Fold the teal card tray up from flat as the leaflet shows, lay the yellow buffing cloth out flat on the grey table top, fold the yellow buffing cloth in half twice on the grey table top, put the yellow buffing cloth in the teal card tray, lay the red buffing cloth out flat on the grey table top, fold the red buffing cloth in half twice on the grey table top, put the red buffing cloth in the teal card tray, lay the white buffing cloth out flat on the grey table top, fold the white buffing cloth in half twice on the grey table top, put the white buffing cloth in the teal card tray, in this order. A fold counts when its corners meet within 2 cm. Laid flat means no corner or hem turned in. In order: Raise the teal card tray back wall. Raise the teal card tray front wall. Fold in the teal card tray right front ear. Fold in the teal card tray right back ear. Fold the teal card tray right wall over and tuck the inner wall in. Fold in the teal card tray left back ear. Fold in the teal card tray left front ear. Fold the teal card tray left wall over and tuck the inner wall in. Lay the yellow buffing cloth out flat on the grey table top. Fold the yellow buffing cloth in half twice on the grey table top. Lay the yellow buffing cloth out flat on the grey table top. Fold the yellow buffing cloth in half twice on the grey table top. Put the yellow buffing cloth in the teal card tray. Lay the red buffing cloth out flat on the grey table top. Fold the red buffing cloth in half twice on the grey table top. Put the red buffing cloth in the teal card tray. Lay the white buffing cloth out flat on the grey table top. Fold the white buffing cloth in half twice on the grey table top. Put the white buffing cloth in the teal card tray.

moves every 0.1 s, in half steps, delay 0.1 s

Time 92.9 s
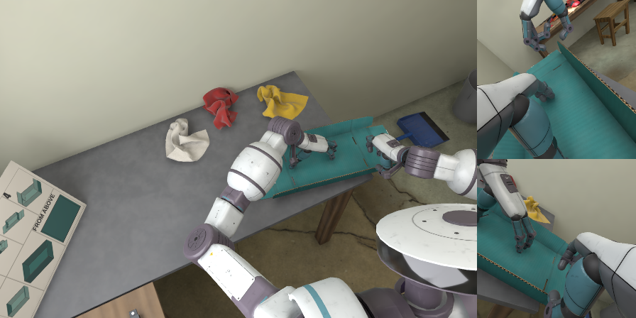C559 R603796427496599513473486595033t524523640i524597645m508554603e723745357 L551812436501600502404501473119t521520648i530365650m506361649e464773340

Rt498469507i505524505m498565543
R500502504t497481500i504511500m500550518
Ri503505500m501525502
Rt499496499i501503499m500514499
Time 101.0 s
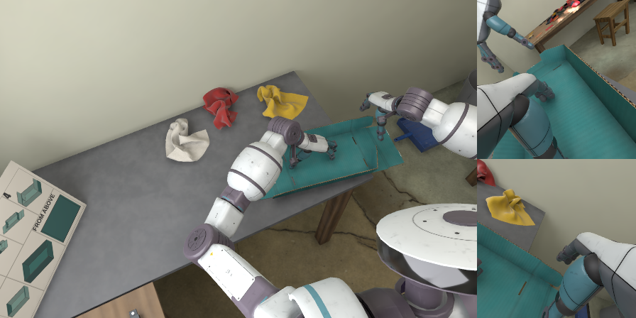C559 R606789464501600497474503596119t522487652i530625655m506630654e709745375 L551812436501600502404501473119t521520648i530365650m506361649e464772340

R500512534465500490500
R498510534467500491500e444494553
R499514530469500491500
R502520522477500494500
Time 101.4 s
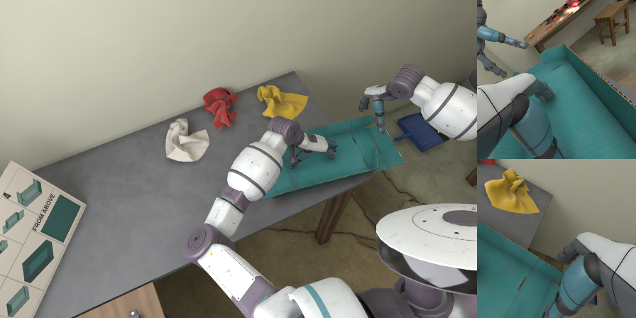C559 R607790470507596473475528592119t522487652i530625655m506630654e698745385 L551812436501600502404501473119t521520648i530365650m506361649e464773340

R503534510486500495500
R504542500
R503544494 L496534496
R501538494500500500500
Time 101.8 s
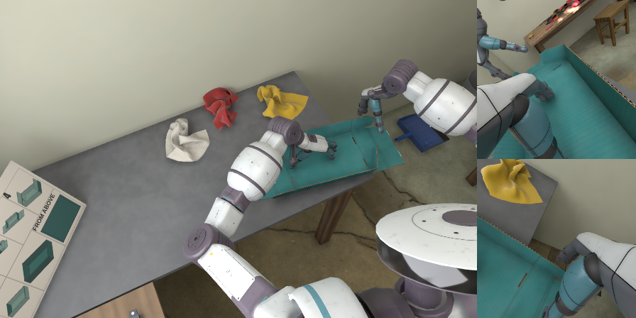C559 R608797470510593464475537590119t522487652i530625655m506630654e692747389 L551812436501600501404501473119t521520648i530365650m506361649e463773340

R500528496
R500516500
hold
hold
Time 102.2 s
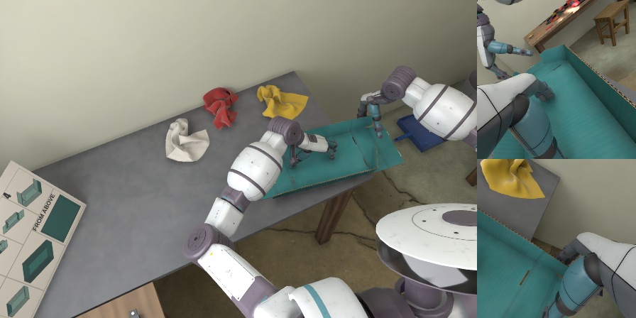C559 R608801469510593464475537590119t522487652i530625655m506630654e693749387 L551812436501600501404501473119t521520648i530365650m506361649e463773340

R504502498
R509498493
R516494486
R518492480
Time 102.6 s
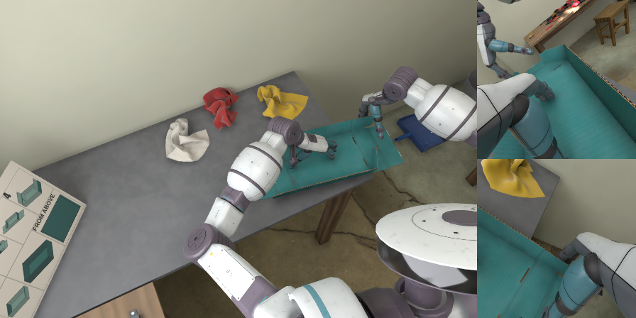C559 R610800467510593464475537590119t522487652i530625655m506630654e696748386 L551812436501600501404501473119t521520648i530365650m506361649e463773340

R517492476
R511492475i500506498
R507494473498500500500
R503494472i501506498
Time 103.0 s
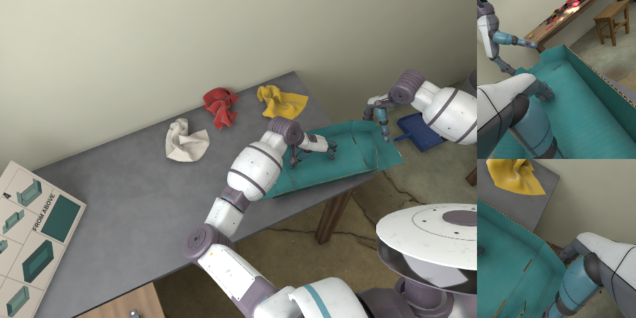C559 R612798462510593465475537590119t522487652i530628654m506630654e700747383 L551812436501600501404501473119t521520648i530365650m506361649e463773340

R499494472
R495494471
R491496471e511490495
R487498472i500498501
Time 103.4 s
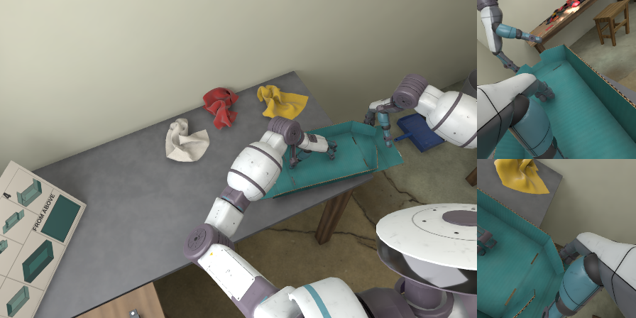C559 R612796455510593464475537590119t522487652i530633652m506630654e703746381 L551812436501600501404501473119t521520648i530365650m506361649e463773340

R483498474
R480498476i500497501
R476498479i500497501
R472500483
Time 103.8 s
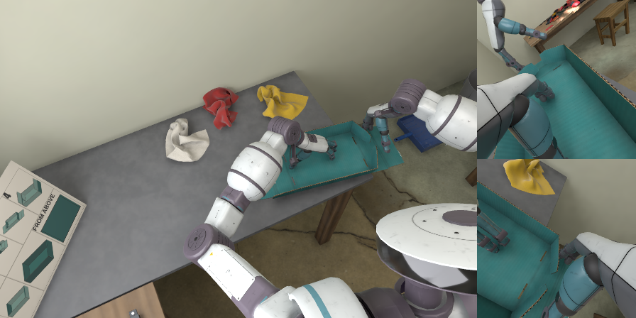C559 R608795448510593464476537590119t522487652i530631653m506630654e704745380 L551812436501600501404501473119t521520648i530365650m506361649e463773340

R467500489i500498501
R467502493
R464504494
R464506496
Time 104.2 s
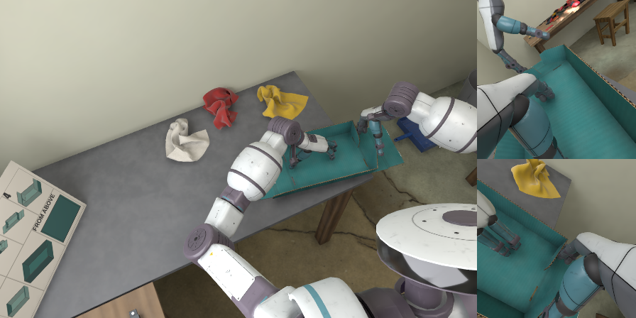C559 R602794446510593464476537590119t522487652i530630654m506630654e701747382 L551812436501600501404501473119t521520648i530365650m506361649e463773340

R464506500
R465506504
R471506507i501500500
R479506506
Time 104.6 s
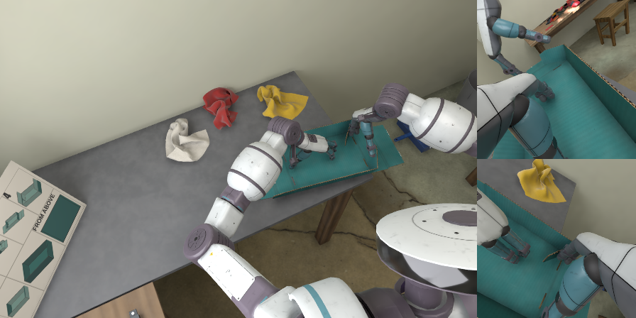C559 R595795446510593464476537589119t522487652i529629654m506630654e696750385 L551812436501600501404501473119t521520648i530365650m506361649e464773340

R487506505i501501500
hold
hold
Ri500502500
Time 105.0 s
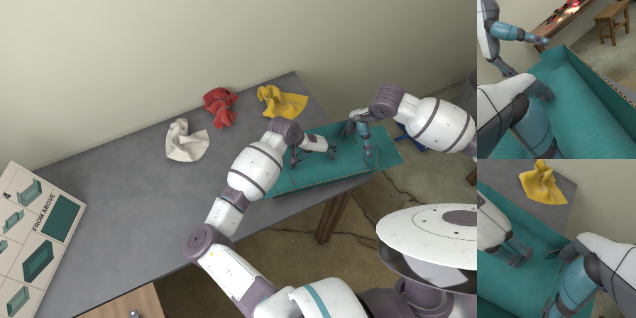C559 R593795446510593464476537589119t522487652i530628654m506630654e693751386 L551812436501600501404501473119t521520648i530365650m506361649e463773340

hold
Ri500503499
hold
hold
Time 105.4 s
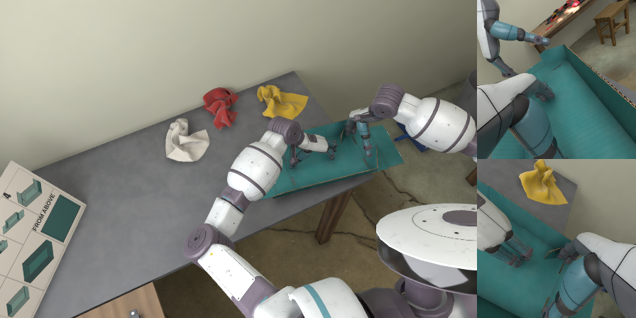C559 R593795446510593464475537589119t522487652i530631653m506630654e693751386 L551812436501600501404501473119t521520648i530365650m506361649e463773340

hold
R508502503
R518500502
R532496499i500499500
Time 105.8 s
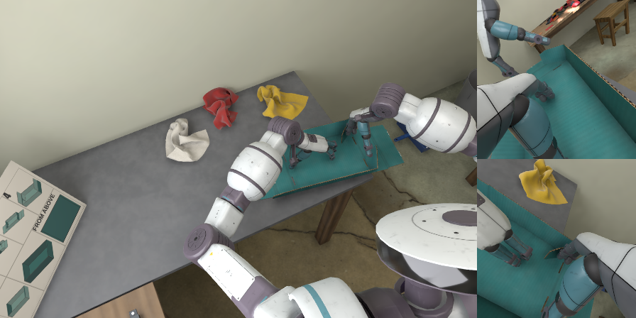C559 R594795446510593464475537589119t522487652i530631653m506630654e694751386 L551812436501600501404501473119t521520648i530365650m506361649e464773340

R540492498
R542488500498498498500e534474485
R542484504
R537478508
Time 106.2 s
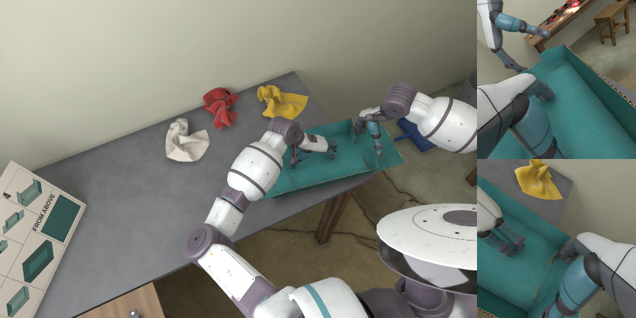C559 R602792445511593464475538589119t522487652i530629653m506630654e700747382 L551812436501600501404501473119t521520648i530365650m505361649e464773340

R535476508
R533476507500500502500
R531480509504496502500
R527486515510486503500
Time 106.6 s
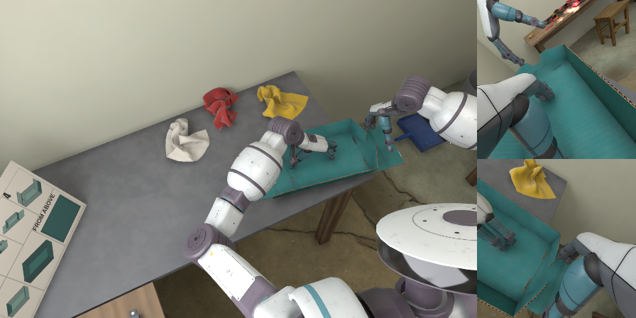C559 R610787446510593464474537589119t522487652i530630653m506630654e706742380 L551812436501600501404501473119t521520648i530365650m506361649e464772340

R522490522516478506500
R519496526517474508500
R517498526517474510500
R514500522515480508500
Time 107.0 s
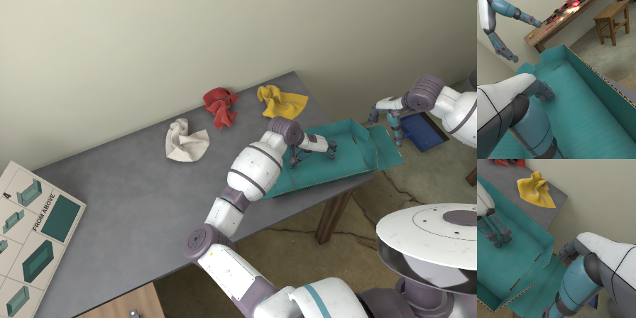C559 R615785451511597478456524587119t522487652i530630653m506630654e713738374 L551812436501600501404501473119t521520648i530365650m506361649e464772340

R508500515512486505500
R505502509506492503500
hold
hold
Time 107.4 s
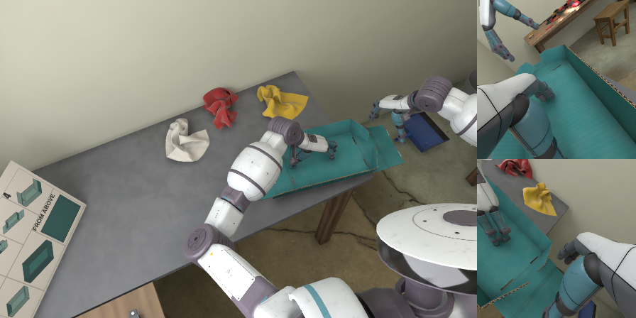C559 R616784453510598485450518585119t522487652i530630653m506630654e716737371 L551812436501600501404501473119t521520648i530365650m506361649e464772340

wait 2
Re494524495
Re489544493
Re485552492
R500504504500500500500e483550492
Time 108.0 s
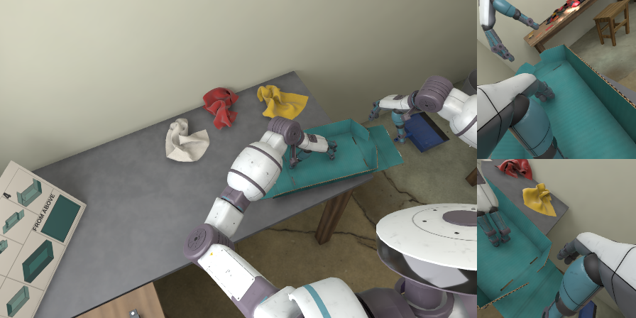C559 R616784453509598485450518585119t522487652i530630653m506630654e714744370 L551812436501600502404501473119t521520648i530365650m506361649e463773340

Re479552492
Re475554491
Re471556491
Re467556493
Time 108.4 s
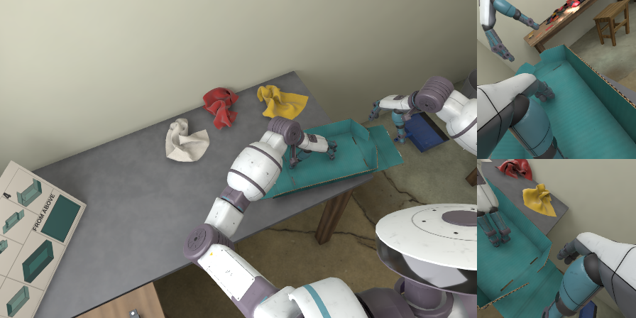C559 R616784453509598485450517585119t522487652i530630653m506630654e711752369 L551812436501600501404501473119t521520648i530365650m506361649e463773340

Re465556492
Re460558494
Re456558493
R498504504e454558493
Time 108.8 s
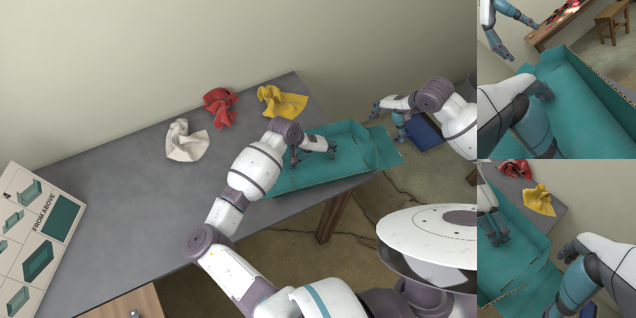C559 R616784453509598485450517585119t522487652i530630653m506630654e704764367 L551812436501600501404501473119t521520648i530365650m506361649e463773340

R502504502500498500500e461550490
R510508499506496503500
R523510494511492507500
R537516488517488512500
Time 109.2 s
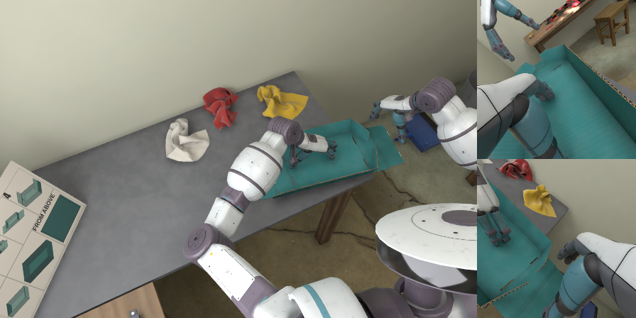C559 R617785452507599487449515584119t522487652i530630653m506630654e698774363 L551812436501600501404501473119t521520648i530365650m506361649e463773340

R546518485520484516500
R550518483522484518500
R550518485522484518500e560492406
R550518485520484518500
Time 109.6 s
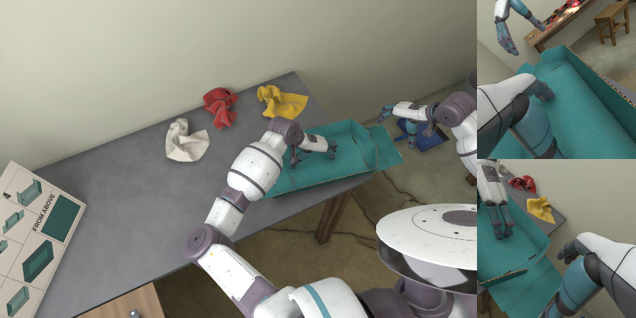C559 R626787449498600501439497579119t522487652i530630653m506630654e709775347 L551812436501600501404501473119t521520648i530365650m506361649e463773340

R550520487520482518500
R548530485520484520500
R546540485520484522500
R544554482520484522500
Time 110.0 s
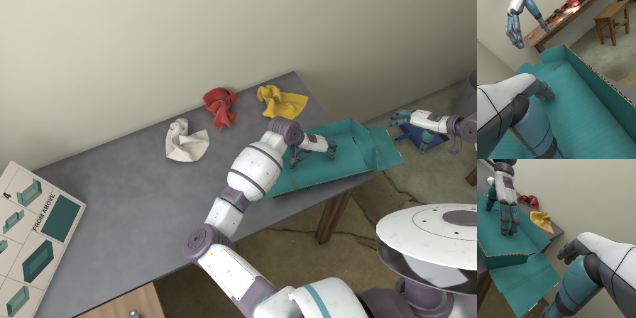C559 R635791446483597516432477569119t522487652i530630653m506630654e717775327 L551812436501600501404501473119t521520648i530365650m506361649e463773340

R542564480518484524500
R540570480516486524500
R540570482516486524500
R538572482516484524500
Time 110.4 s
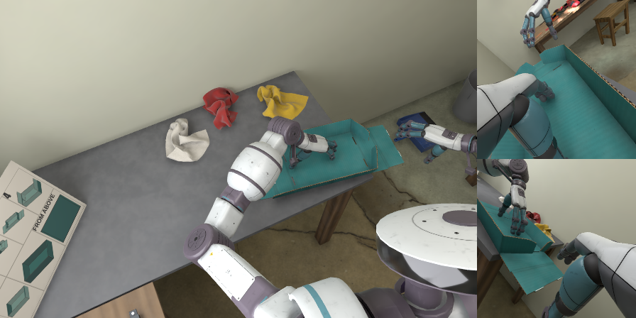C559 R644802442465590527430456557119t522487652i530630653m506630654e714784310 L551812436501600502404501473119t521520648i530365650m506361649e463773340

R538572484518484524500
R538572484516484524500
R533572487514484522500
R521568496512488519500
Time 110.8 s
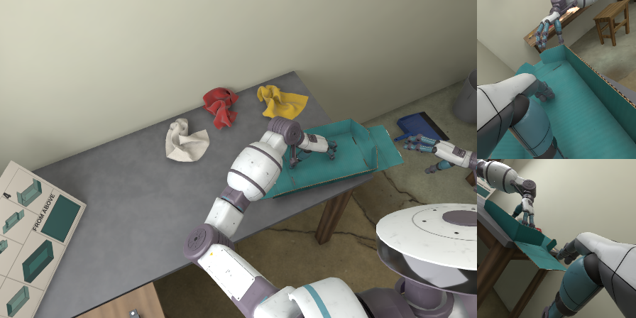C559 R653817437445576533435435540119t522487652i530630653m506630654e698798302 L551812436501600502404501473119t521520648i530365650m506361649e463773340

R506566505508492517500
R497562510506492517500
R493558511507494515500
R487546513505494513500
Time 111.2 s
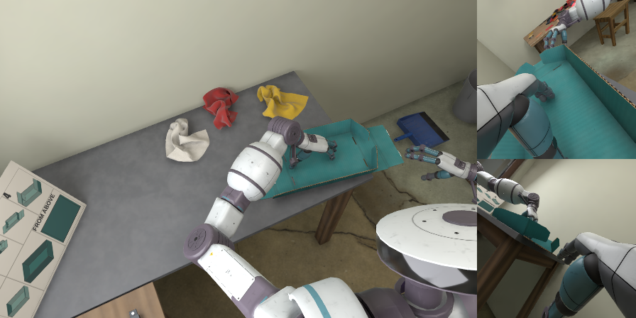C559 R654828437434566535441425531119t522487652i530630653m506630654e691803305 L551812436501600502404501473119t521520648i530365650m506361649e464773340

R479532512503494508500
R475516511502496504500
R469510511500498502500
R467506511500498502500
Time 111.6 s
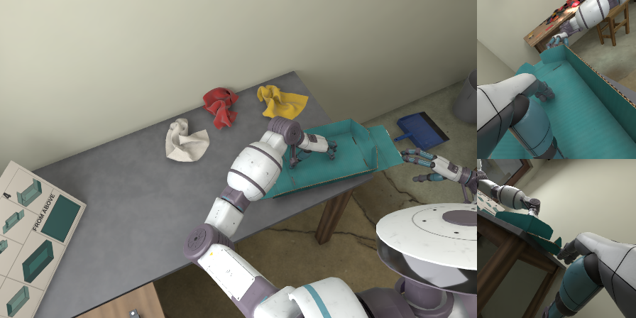C559 R650834439428560535446420526119t522487652i530630653m506630654e684806311 L551812436501600501404501473119t521520648i530365650m506361649e463773340

R469504511500498502500
R477506510500498502500
R483506508
R489504505500498500500
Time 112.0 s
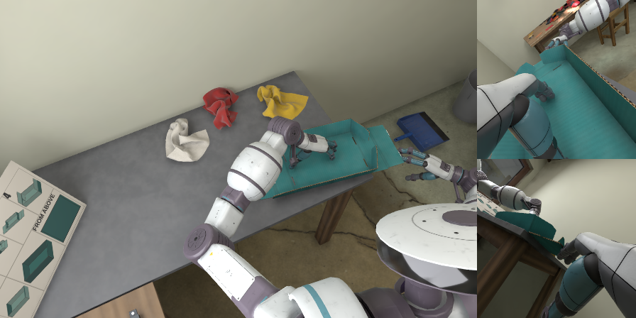C559 R644835441427558534447419525119t522487652i530630653m505630654e681807313 L551812436501600501404501473119t521520648i530365650m506361649e463773340

hold
Rm502501501
hold
hold
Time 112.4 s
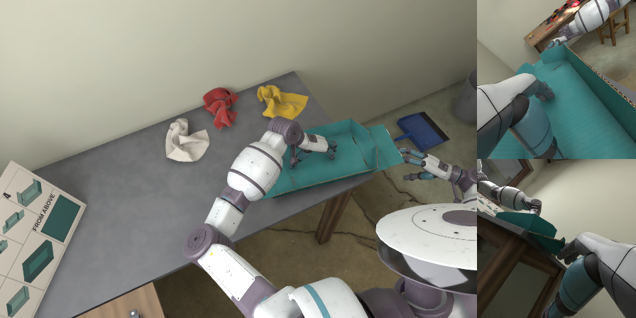C559 R643835441426558534447419525119t522487652i530630653m506630655e681807314 L551812436501600501404501473119t521520648i530365650m506361649e463773340

hold
Rm500500499
hold
R500502502
Rm500501500
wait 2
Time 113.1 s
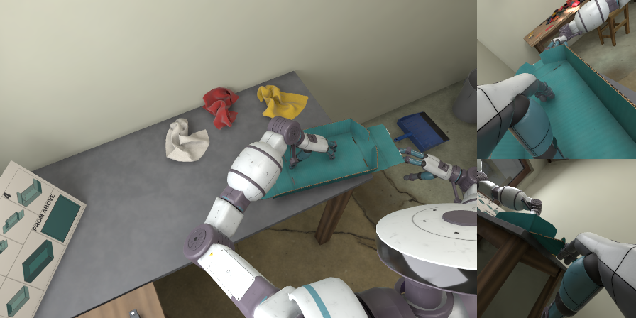C559 R643835441426558534447419524119t522487652i530630653m506630654e681807313 L551812436501600501404501473119t521520648i530365650m506361649e463773340

R498498504
R496490504500498500500
R492482503
R489474505500496500500m500501500
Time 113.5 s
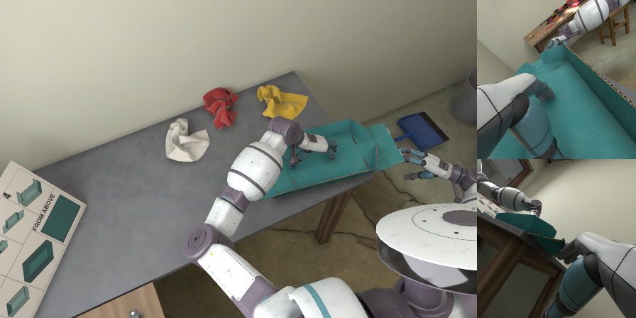C559 R642833441426558533447419524119t522487652i530630653m506630654e681807313 L551812436501600501404501473119t521520648i530365650m506361649e463773340

R487470507500494498500
R489468507498494498500
R489470507498492498500e521488514
R491470509498490498500m499501500
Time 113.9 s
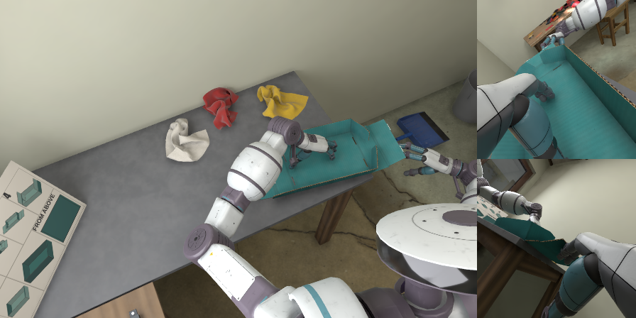C559 R640826442425559530445419523119t522487652i530630653m506630655e683806314 L551812436501600501404501473119t521520648i530365650m506361649e464773340

R493468511498488496500
R493468511498488496500
R491468513498486496500m500501499
R491468513498486496500
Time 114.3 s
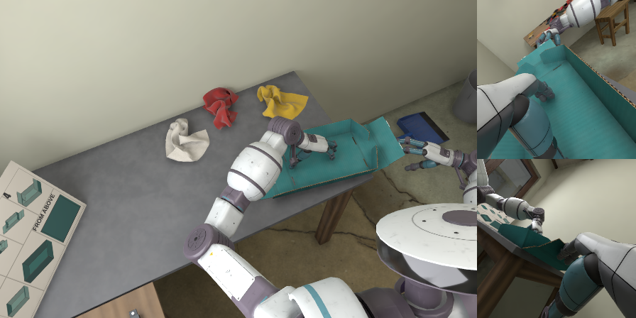C559 R639819443425561524441421518119t522487652i530630653m505630655e687803319 L551812436501600501404501473119t521520648i530365650m506361649e463773340

R487468513499486494500
R485472510499486494500
R485470512499486494500i500500501m501502500
R485472510497486492500
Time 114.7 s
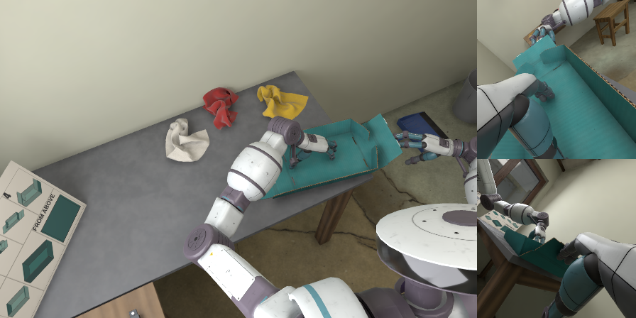C559 R636813445425565515437424512119t522487652i530628654m505631654e690799327 L551812436501600501404501473119t521520648i530365650m506361649e463773340

R483472512497486492500i500503499m501500500
R476476514499484492500m500499500
R474476515499484492500i500505498
R474478515499484492500i500507498
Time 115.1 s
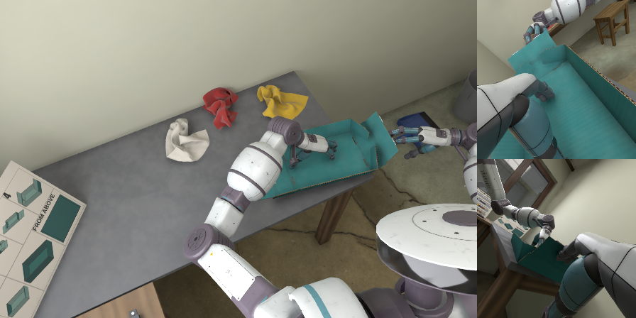C559 R631806446429570505430428505119t522487652i530625655m506631654e693794337 L551812436501600501404501473119t521520648i530365650m506361649e463773340

R478482514499486492500i500508497
R483486510499488494500
R489494507i500505498
R496500504
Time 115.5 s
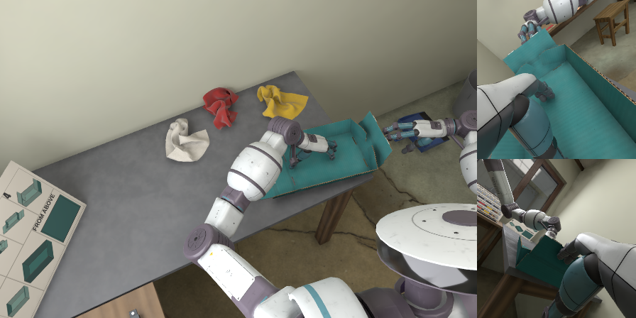C559 R628803448432573500427432499119t522487652i530631653m506631654e693791343 L551812436501600501404501473119t521520648i530365650m506361649e463773340

hold
hold
R493500505500498498500i500502499
R487496507500494496500i500501499
R481492510501490494500i500499500
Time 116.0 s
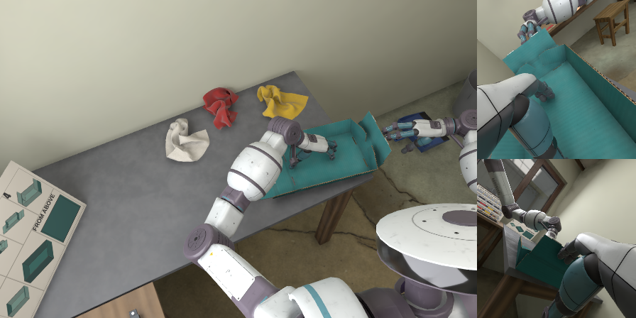C559 R628802448432573499427432499119t522487652i530632652m506631654e692791344 L551812436501600502404501473119t521520648i530365650m506361649e463773340

R477490510499488492500i500498501
R473488509499488490500i500496502
R473488509501488490500i500494502m500499500
R473490509501488492500i500493502e496482534
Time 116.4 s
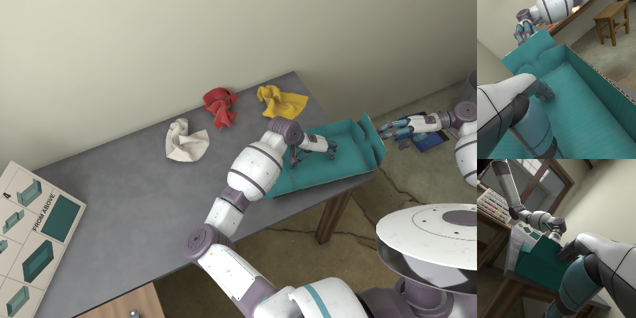C559 R623799449437577494423436492119t522487652i530628654m506631654e691787352 L551812436501600501404501473119t521520648i530365650m506361649e463773340

R473494511501488492500t500501500i500497501m500498500
R473496511501490492500t500502500i500501500
R471494509501490492500t499504501m500496500
R471494509501490492500i500503499
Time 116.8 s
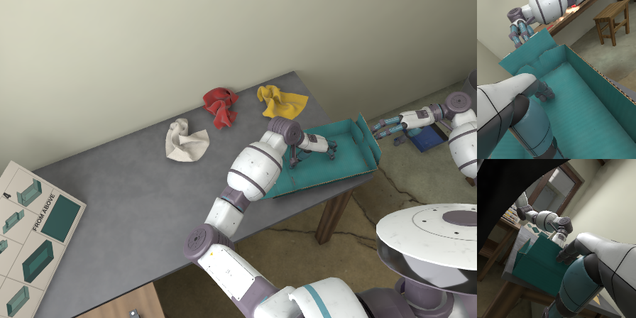C559 R618798450442580489421441485117t522489652i530623655m506629654e689784359 L551812436501600501404501473119t521520648i530365650m506361649e463773340

R471494509501490492500t500505501i500501499m500498500
R471496505501490492500i500499499m500496500
R470498503501492492500t500505501i499500500m500497500
R470502499501496492500t500512502i499494501m500494501
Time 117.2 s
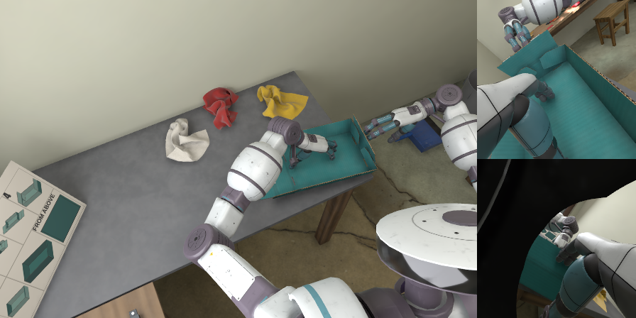C559 R612796451447584486419445478108t522494653i530621655m506624654e686783364 L551812436501600501404501473119t521520648i530365650m506361649e463773340

R470504497501500492500t500516502i499492502m500494501
R474504497503502492500t500521501i500488501m500493500
R482504498t500520500i500487501m500493500
R490506501t501516499i500488500m500493500
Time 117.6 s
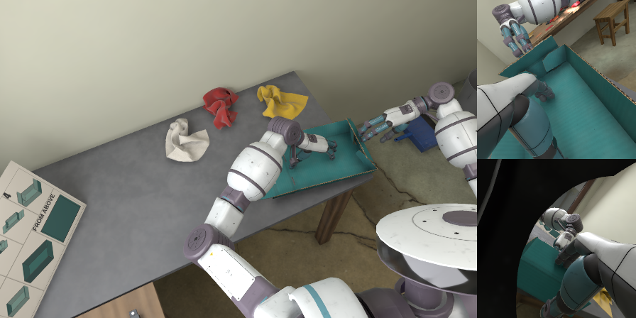C559 R608795450451586486417449476085t522510656i530614657m506617655e685783365 L551812436501600502404501473119t521520648i530365650m505361649e463773340

Rt501510498i500491499m500493500
Rt499479498i500510498m500502500
Ri500515498m499505500
Ri500516497m499506500
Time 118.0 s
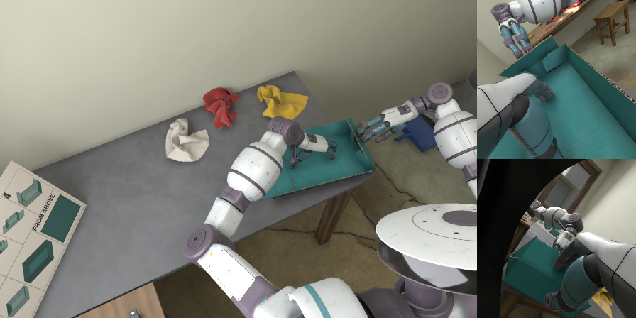C559 R606795450451586487417449477065t522521654i530603656m506610654e685783365 L551812436501600501404501473119t521520648i530365650m505361649e463773340

Ri500512497
Ri500509498m500501500
hold
R496506502500500498500i500503500
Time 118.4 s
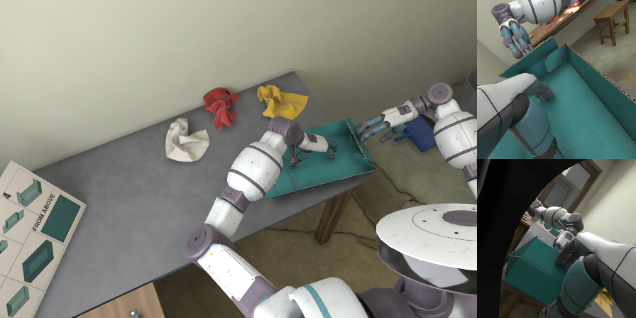C559 R607796450451586487417450477095t521502653i530618653m505615654e685783365 L551812436501600501404501473119t521520648i530365650m506361649e463773340

R494508501500500496500
R490508501i500501500
R486510501501500494500i500500501
R484512500501500494500i500499501
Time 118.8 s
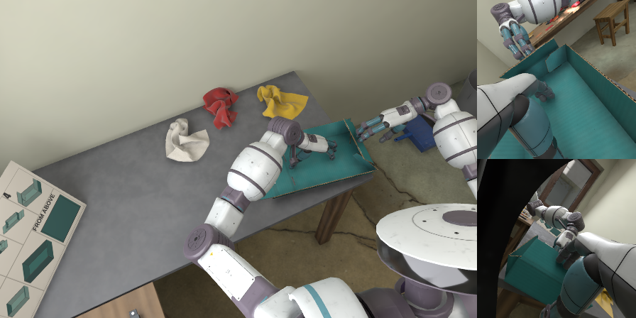C559 R606796449453587487416451476095t521501653i530619653m506615654e685783365 L551812436501600501404501473119t521520648i530365650m506361649e463773340

R486514501501500494500i501498501
R488516501501500492500i500497500
R490518501501500492500i500497500
R492518501503500490500
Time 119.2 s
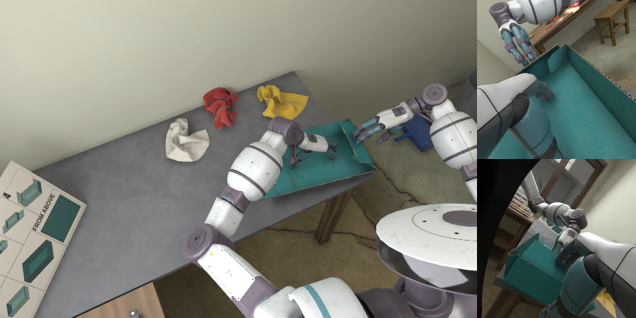C559 R603798449457589488414455476093t521501653i530616654m506613654e685783365 L551812436501600502404501473119t521520648i530365650m506361649e463773340

R492520501503500490500i500499500m500502501
R492518501501500490500m500502501
R494518501
R494518501501500494500
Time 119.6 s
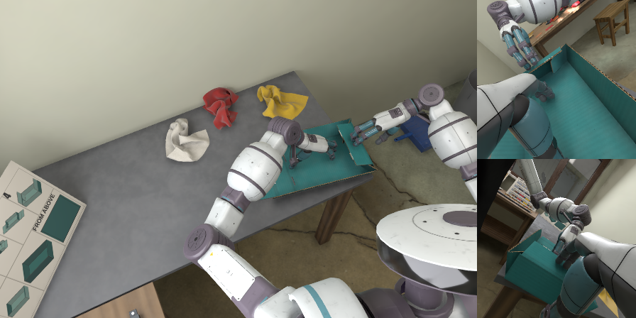C559 R602799449460591489413459475093t521501653i530615654m506614654e685783365 L551812436501600502404501473119t521520648i530365650m505361649e464773340

hold
R496518502499500494500
hold
Rm499502502
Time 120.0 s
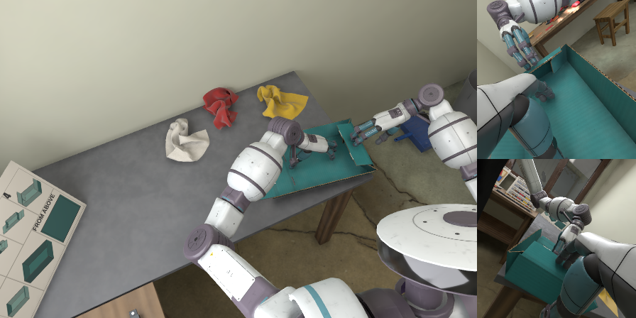C559 R602799449460591489412459475093t521501653i530615654m506614654e685783365 L551812436501600502404501473119t520520648i530365650m505361649e463773340

R498518502
R500518502m499503502
R502518504
R504518504
R504516504
